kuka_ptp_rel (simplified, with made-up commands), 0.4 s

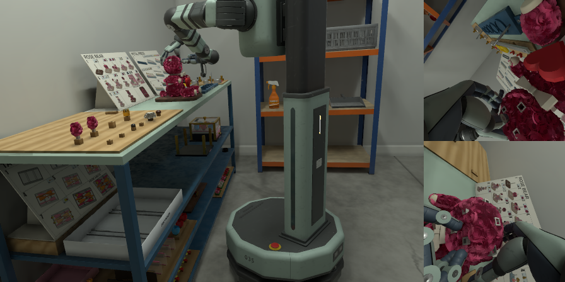R joints 111 -2 32 47 2 -39 -69, 680 1 968, 19 -7 -98, 35 94 0, 81, tips 13 -11 103, 18 89 104, 3 90 105, -11 90 102. L joints 97 4 53 96 -10 84 -151, 605 -21 976, 86 52 -1, -52 86 -1, 20, tips 13 -21 104, 20 -54 106, 5 -54 106, -8 -34 55. Torso joints 709. Base. Camera -676 1108 1026, 67 -68 -28, -72 -69 -7

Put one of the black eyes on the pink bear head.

R: PTP_REL {A1 -0.02, A2 -0.04, A3 0.00, A4 -0.05, A5 0.02, A6 -0.02, A7 0.01}
L: PTP_REL {A1 -0.15, A2 -0.34, A3 0.34, A4 0.43, A5 0.21, A6 0.81, A7 -0.10}
L: GRIP(16.2)
L: SET_thumb({thumb_x -0.2, thumb_y -3.9, thumb_z 0.0})
L: SET_ring({ring_x 0.0, ring_y -0.1, ring_z 1.1})
